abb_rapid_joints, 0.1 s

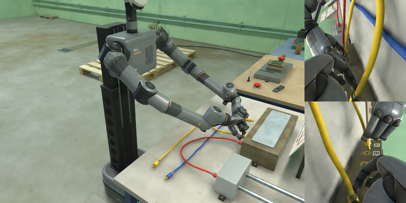R joints 63 24 -88 50 -6 3 29, 748 32 47, 74 1 -67, 6 100 7, 5, tips 16 30 108, 25 57 109, 6 45 63, -14 42 56. L joints 25 37 -32 64 -60 26 32, 709 188 49, 86 0 -51, -4 100 -8, 5, tips 18 -30 108, 25 -58 109, 6 -45 64, -14 -43 56. Torso joints 690. Base. Camera 975 -1031 795, -54 69 -48, 80 60 -2
T_ROB_R: MoveAbsJ [62.8,23.8,-87.9,50.2,-5.8,2.8,29.1], vmax, fine, tool0;
T_ROB_R: g_MoveTo 4.6;
T_ROB_R: Set_thumb [16.2,30.0,108.2];
T_ROB_R: Set_index [24.9,57.3,108.9];
T_ROB_R: Set_middle [5.6,44.9,63.4];
T_ROB_R: Set_ring [-13.5,42.5,56.3];
T_ROB_L: MoveAbsJ [25.4,36.6,-31.9,63.7,-60.2,25.7,31.6], vmax, fine, tool0;
T_ROB_L: g_MoveTo 4.9;
T_ROB_L: Set_thumb [17.8,-30.0,108.0];
T_ROB_L: Set_index [24.9,-57.9,108.8];
T_ROB_L: Set_middle [5.6,-44.9,63.5];
T_ROB_L: Set_ring [-13.5,-42.5,56.4];
Set_torso [690.5];
Set_base [0.0,0.0,0.0];

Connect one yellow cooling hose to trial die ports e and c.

T_ROB_R: MoveAbsJ [66.7,20.6,-94.5,43.6,-3.0,4.6,31.4], vmax, fine, tool0;
T_ROB_R: g_MoveTo 0.0;
T_ROB_R: Set_thumb [21.2,57.6,92.0];
T_ROB_R: Set_index [22.9,33.9,91.0];
T_ROB_R: Set_middle [5.6,45.0,63.5];
T_ROB_R: Set_ring [-13.3,41.8,57.0];
T_ROB_L: MoveAbsJ [25.8,36.1,-31.9,62.5,-59.9,26.1,31.0], vmax, fine, tool0;
T_ROB_L: g_MoveTo 0.0;
T_ROB_L: Set_thumb [18.9,-36.6,105.1];
T_ROB_L: Set_index [24.9,-52.6,106.2];
T_ROB_L: Set_middle [5.6,-44.4,63.7];
T_ROB_L: Set_ring [-13.3,-41.8,57.0];
Set_base [0.1,0.0,0.0];
